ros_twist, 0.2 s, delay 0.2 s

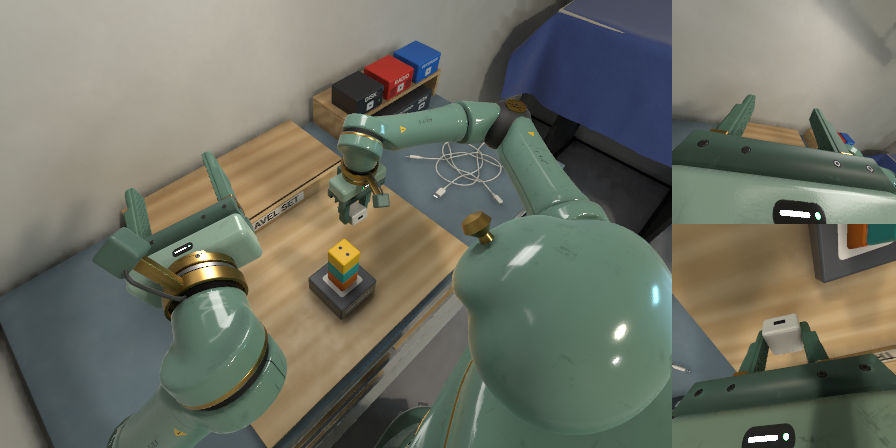R 493 -233 98, 4 -1 -100, 21 98 0, 43. L 512 87 438, 90 -45 0, -43 -87 22, 77. Base. Camera 207 201 737, 37 -48 -80, -78 -62 1

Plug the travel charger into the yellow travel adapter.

right_twist: {linear: {x: -0.018, y: 0.009, z: 0.068}, angular: {x: 0.14, y: 0.43, z: -0.43}}
right_gripper: {position: 0.033}
left_twist: {linear: {x: 0.000, y: 0.000, z: 0.000}, angular: {x: 0.00, y: 0.00, z: 0.00}}
left_gripper: {position: 0.077}
cmd_vel: {linear: {x: 0.000, y: 0.000}, angular: {z: 0.00}}
